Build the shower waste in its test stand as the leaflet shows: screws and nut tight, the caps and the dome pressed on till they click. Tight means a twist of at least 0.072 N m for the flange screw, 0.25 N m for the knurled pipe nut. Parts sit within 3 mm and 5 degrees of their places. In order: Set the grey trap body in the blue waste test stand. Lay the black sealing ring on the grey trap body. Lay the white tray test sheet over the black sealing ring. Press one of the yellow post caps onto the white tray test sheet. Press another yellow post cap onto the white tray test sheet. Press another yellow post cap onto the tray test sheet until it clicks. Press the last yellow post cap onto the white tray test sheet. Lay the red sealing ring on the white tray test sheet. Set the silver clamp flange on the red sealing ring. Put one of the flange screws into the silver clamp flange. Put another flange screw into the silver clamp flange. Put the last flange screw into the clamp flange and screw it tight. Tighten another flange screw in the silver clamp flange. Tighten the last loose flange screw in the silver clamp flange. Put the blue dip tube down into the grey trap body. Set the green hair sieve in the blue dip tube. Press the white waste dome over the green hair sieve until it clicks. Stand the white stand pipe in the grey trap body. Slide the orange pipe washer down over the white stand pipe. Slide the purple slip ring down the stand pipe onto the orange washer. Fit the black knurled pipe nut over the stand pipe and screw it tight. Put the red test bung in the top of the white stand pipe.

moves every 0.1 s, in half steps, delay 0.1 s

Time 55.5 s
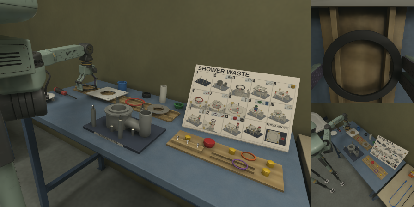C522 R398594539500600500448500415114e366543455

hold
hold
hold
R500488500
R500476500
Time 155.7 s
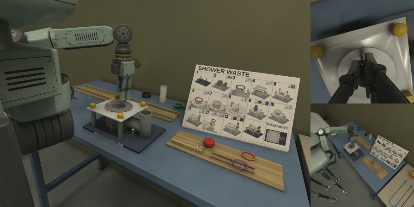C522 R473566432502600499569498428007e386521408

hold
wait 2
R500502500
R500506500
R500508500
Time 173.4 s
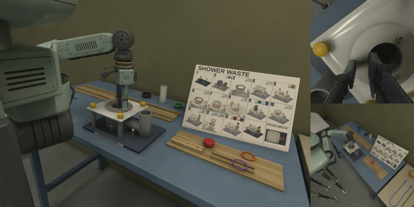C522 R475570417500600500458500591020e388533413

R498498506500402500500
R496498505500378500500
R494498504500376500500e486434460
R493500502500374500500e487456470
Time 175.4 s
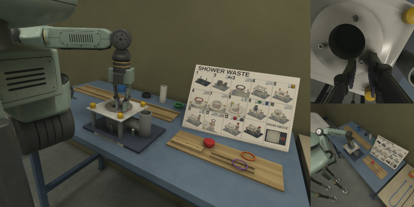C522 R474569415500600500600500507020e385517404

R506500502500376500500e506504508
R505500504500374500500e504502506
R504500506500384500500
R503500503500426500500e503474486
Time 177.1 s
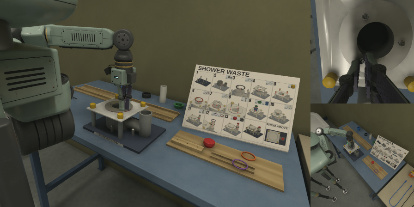C522 R475570416500600500548500588007e386514403

hold
R498500499500508500500
R497500497500550500500
R496500494500594500500
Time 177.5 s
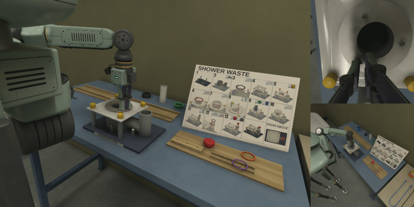C522 R475570416500600500550500587007e386515403

R495500496500620500500
R494500498500624500500
R494500500500626500500e502544520
R494502500500624500500e496506499
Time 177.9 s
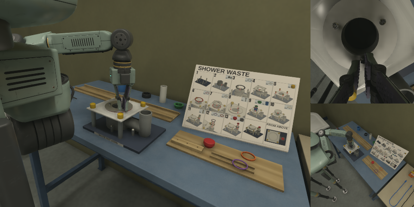C522 R474570415500600500598500517007e385528410

R493502502502624501500e496506499
R493500502500626500500e496508499
R494500504500624500500e497502497
R496500507500626500500e497500497
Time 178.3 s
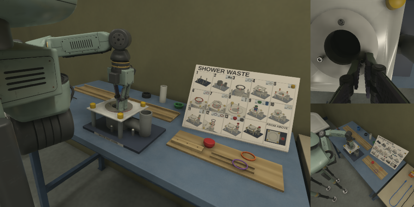C522 R472570415500600500575500434007e384529409

R497500508500626500500e499498497
R499500508500624500500e499496497
R500502506500624500500e499490496
R502502507500624500500e502496501
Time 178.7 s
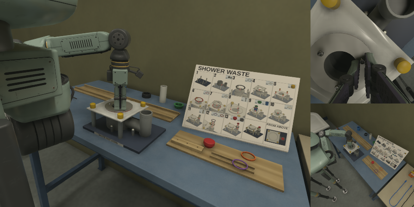C522 R472570417500600500496500400007e384528409

R504502506500626500500e502496501
R504502506500626500500e504490499
R507502504500624500500e503488499
R508502503500626500500e506504508
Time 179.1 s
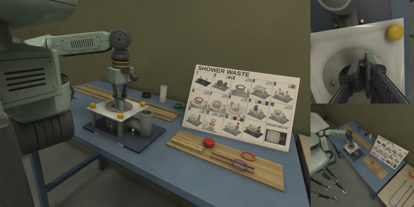C522 R472570418500600500427500432007e385527409

R508502501500624500500e506506508
R507502498500626500500e505498504
R507502498500626500500e503498503
R506502496500624500500e504496501
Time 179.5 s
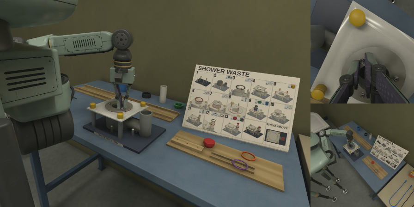C522 R474570418500600500403500526007e386527410

R506502496500624500500
R504502495500618500500e510542522
R503500497500576500500
R501500498500530500514
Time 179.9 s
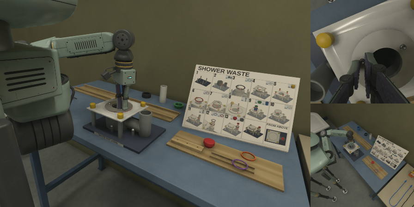C522 R475570417500600500448500585007e388531413

R500500500500504500512
hold
hold
hold
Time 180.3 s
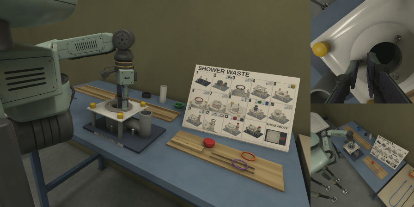C522 R475570417500600500460499592018e388532413

hold
hold
R499500502500450500500
R498500506500400500500
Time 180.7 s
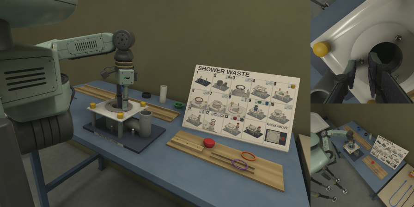C522 R475570417500600500460500591019e388532413

R494500506500376500500e483438463
R492500504501374498500e485434457
R492500504500376500500e488450466
R493500502500376500500e492472479
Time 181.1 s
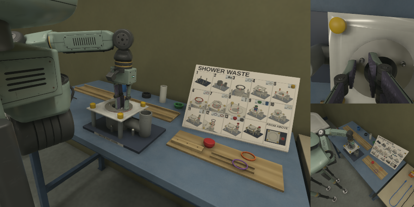C522 R474570418500600500403500525019e385519405

R494500500500376500500e492496491
R492500497500376500500e493504496
R495500496501376498500e492500493
R496500494500376500500e494498494
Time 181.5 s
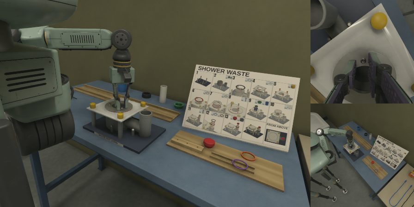C522 R473570418500600500420500441019e384518404

R496500492500376500500e497500497
R498500493500376500500e497488491
R498500493500374500500e499488491
R501500492500376500500e500502500
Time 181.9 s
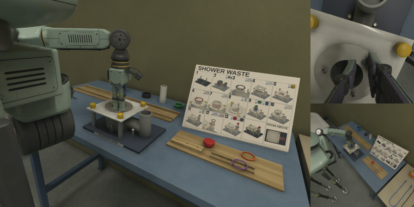C522 R472570417500600500496500400019e383516402

R503500492500374500500e501504503
R504500495500374500500e503500503
R506500496500376500500e504494501
R506500496500376500500e505498504
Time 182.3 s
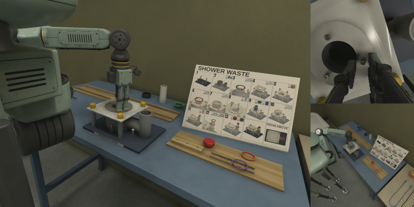C522 R472570415500600500568500426019e383516402

R507500498500374500500e506506508
R507500498500376500500e506512513
R508500501500374500500e506510513
R508500503500376500500e507506511
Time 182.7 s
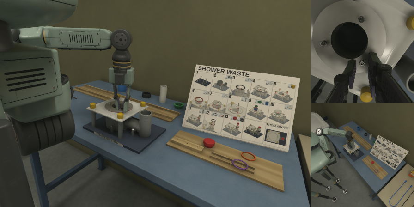C522 R474570415500600500599500517019e385517404

R506500506500374500500e506502506
R504500506500384500500e503480491
R503500503500426500500
R500500500500468500500
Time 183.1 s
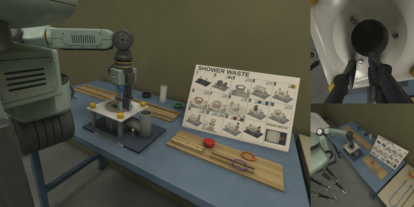C522 R475570416500600500553500585019e386515404

hold
hold
hold
R501502498500502500480
hold
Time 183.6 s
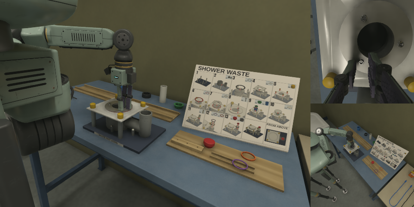C522 R475570416500600500548500588019e386514403

R500502500500500500500
hold
hold
hold
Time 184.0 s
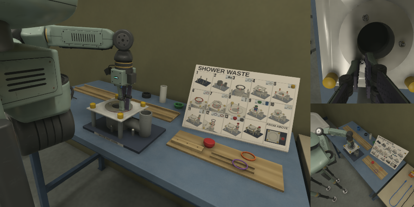C522 R475570416500600500548500588008e386514403

hold
hold
hold
hold
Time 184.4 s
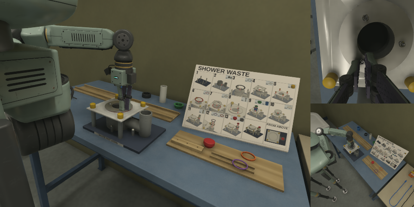C522 R475570416500600500548500588008e386514403

R498500499500508500500
R497500497500550500500
R496500494500596500500
R496500494500620500500e502572539
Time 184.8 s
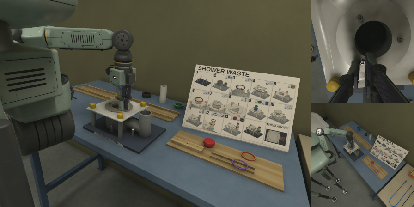C522 R475570415500600500575500567008e385520406

R495500496500624500500
R494500500500624500500e501540517
R493500502500626500500e495502496
R493500502500624500500e495502496
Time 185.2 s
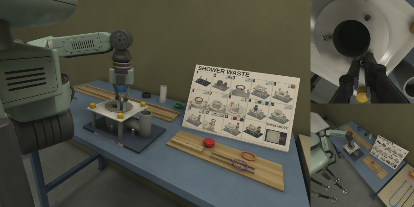C522 R474570415500600500600500495008e386529410

R493500502500624500500e496508499
R494500504500626500500e497502497
R496500507500624500500e497498497
R497500508500626500500e499496497
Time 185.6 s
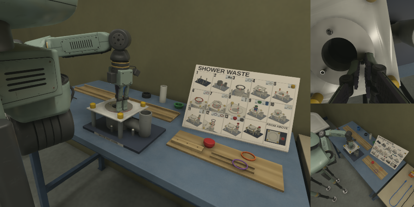C522 R472570416500600500550500413007e384529409

R499500508500626500500e499496497
R502500507500626500500e499492497
R502500507502628501500e502496501
R504500506500626500500e502494501
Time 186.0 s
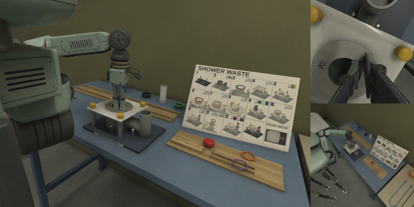C522 R472570417500600500463500407008e384528409

R505500504500626500500e504492499
R506500502500626500500e504490499
R508500503500628500500e505496504
R508500501500626500500e506500506
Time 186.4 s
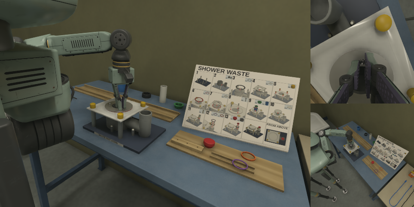C522 R473570418500600500408500460008e385527409

R509500499500626500500e508502507
R509500499500628500500e508504507
R508500496500626500500e507498504
R506500494500626500500
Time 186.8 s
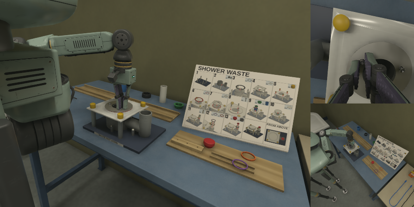C522 R474570418500600500412500547007e386527410

R504500493500616500500e511540523
R503500497500574500500e510528516
R503500499500532500515
R500500500500506500512
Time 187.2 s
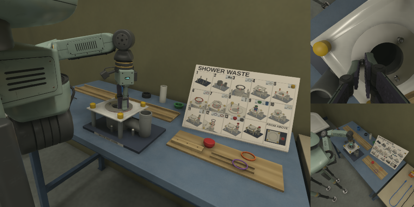C522 R475570417500600500460500591007e388532413

hold
hold
hold
hold
R499500502500452500500
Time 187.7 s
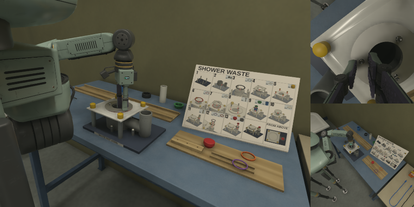C522 R475570417500600500460500592019e388532413

R497500503500408500500
R494500504500384500500
R495500503500386500500e487440464
R495500503500384500500
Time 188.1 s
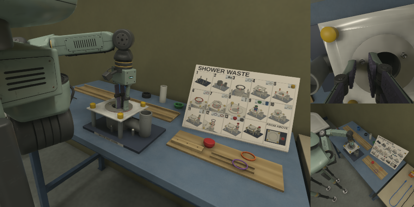C522 R475570418500600500420500560019e386526410

R493500502500384500500e491468476
R493500502501384498500e492498491
R494500500501388498500e492500493
R493500496500384500500e494500494
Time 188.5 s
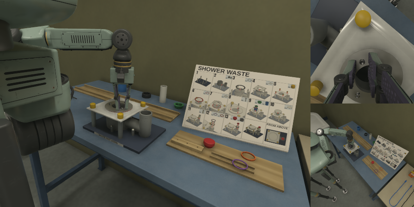C522 R473570418500600500404500472019e384518404

R494500494500384500500e494506498
R496500494500384500500e496498494
R497500495500386500500e497498497
R498500493500386500500e498502499
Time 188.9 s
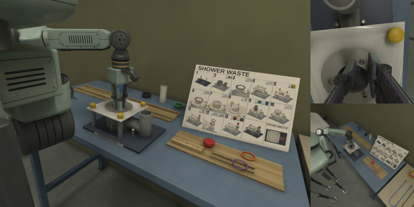C522 R472570417500600500447500415019e383518403

R500500494500384500500e497496497
R500500494500386500500e499496497
R502500494500384500500e499502502
R504500495500386500500e501502503
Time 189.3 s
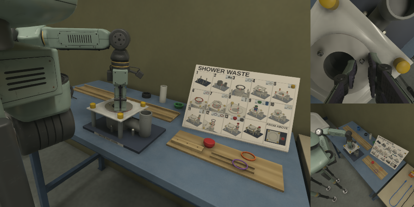C522 R472570415500600500537500407019e383518403

R504500495500384500500e503500503
R506500496500384500500e504504506
R507500498500386500500e505508510
R507500498500384500500e506494502
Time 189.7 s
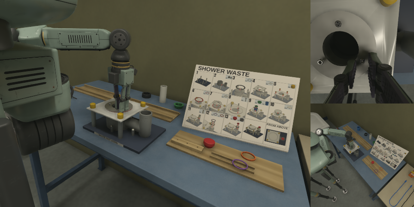C522 R473570415500600500589500454019e384518404

R506500500500386500500e506494502
R506500502500384500500e505500504
R505500504500382500500e504502506
R505500504500382500500e505500504
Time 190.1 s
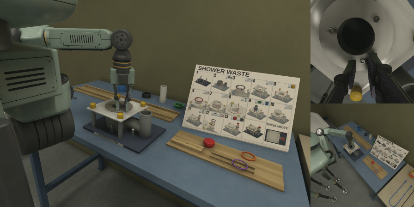C522 R474570415500600500594500534019e385518405

R505500504500392500500
R503500503500432500500e501478490
R500500500500472500500
R500500500
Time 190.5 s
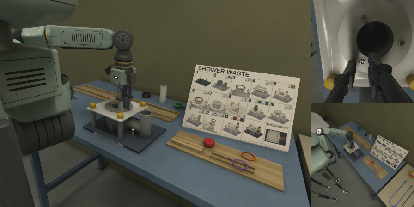C522 R475570415500600500549500587019e386515404

R500500500500500500500
R500500500
hold
R500502500500500500480
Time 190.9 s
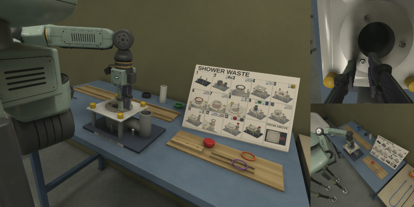C522 R475570415500600500547500588019e386515404

hold
hold
hold
hold
